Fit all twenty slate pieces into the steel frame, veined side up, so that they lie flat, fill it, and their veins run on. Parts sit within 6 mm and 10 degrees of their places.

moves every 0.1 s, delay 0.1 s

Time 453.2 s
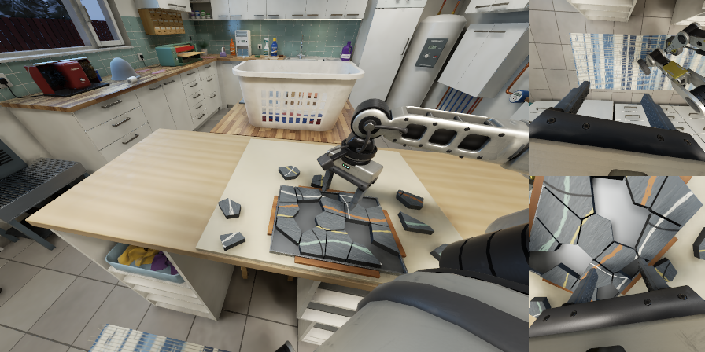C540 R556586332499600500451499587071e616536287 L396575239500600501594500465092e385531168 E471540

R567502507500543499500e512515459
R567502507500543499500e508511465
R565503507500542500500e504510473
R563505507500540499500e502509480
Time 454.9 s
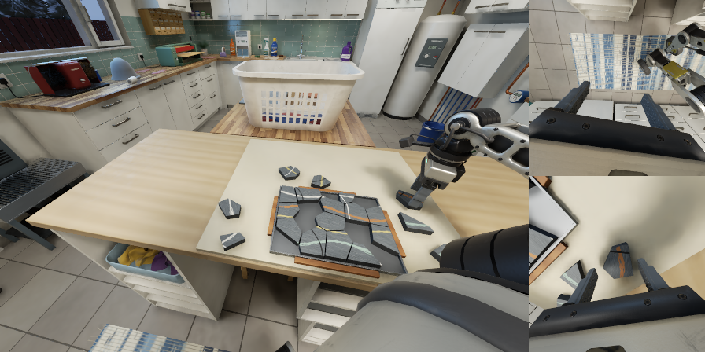C540 R607593338500600500558500581071e621542267 L396576239500600501594500465092e385531168 E471540

R500507500
R500504500
R500502500
R500501500
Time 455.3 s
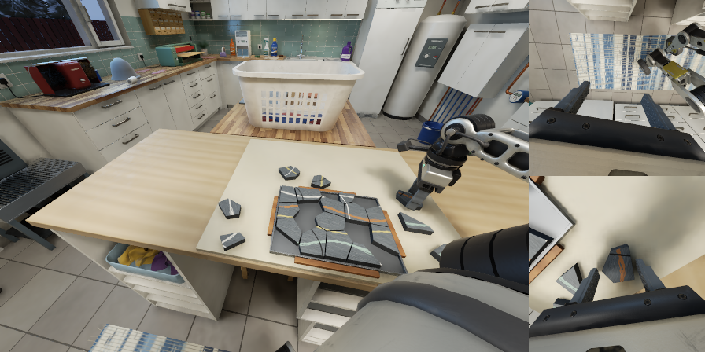C540 R607595338500600500558500581065e621542267 L396576239500600501594500465092e385531168 E471540

Re500503499
R500500500501500500496
hold
hold
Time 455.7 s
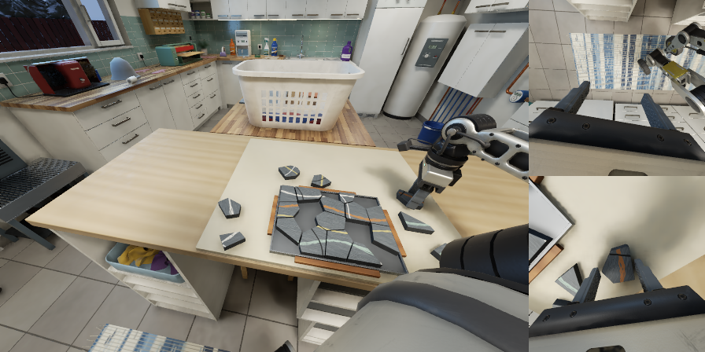C540 R607595338500600501558499581061e621543267 L396575239500600501594500465092e385531168 E471540

hold
R500501500499500500480
hold
hold
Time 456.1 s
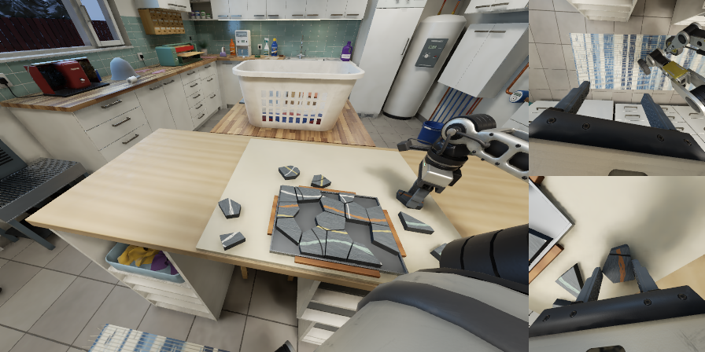C540 R607595338500600500558500581053e621543267 L396575239500600501594500465092e385531168 E471540

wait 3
R500492500
R498484500500499500500
R489481499500497500500
R478484498500494500500e499501505
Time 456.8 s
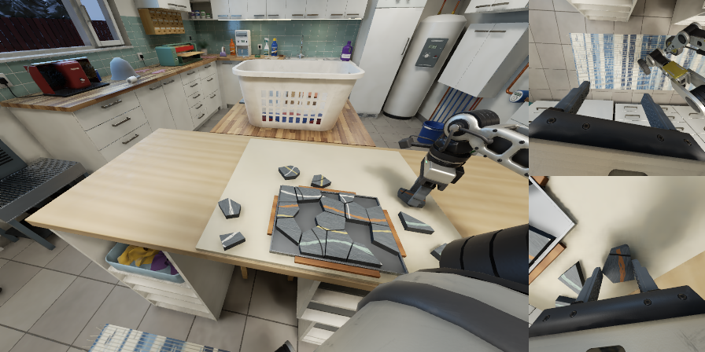C540 R606591338500600500558500582053e621542267 L396575239500600501594500465092e385531168 E471540

R459490496500489500500e499501507
R442495494500484500500e498497515
R432498492500481500500e497493522
R429499492500480501500e495489530
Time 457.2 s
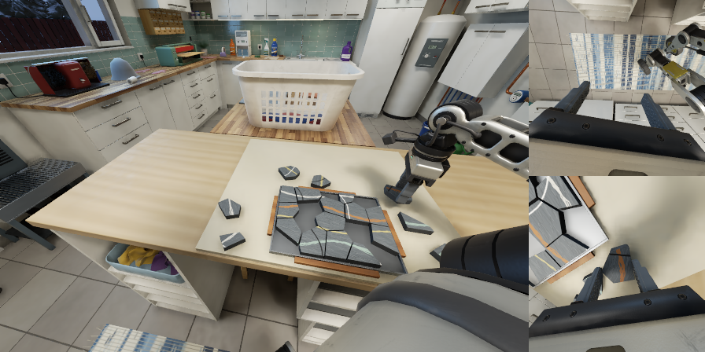C540 R590588336501600500545500589053e620542271 L396576239500600501594500465092e385531168 E471540

R428499492500480501500e490486540
R428500491499480501500
R429501491500480501500
R432502492500481501500
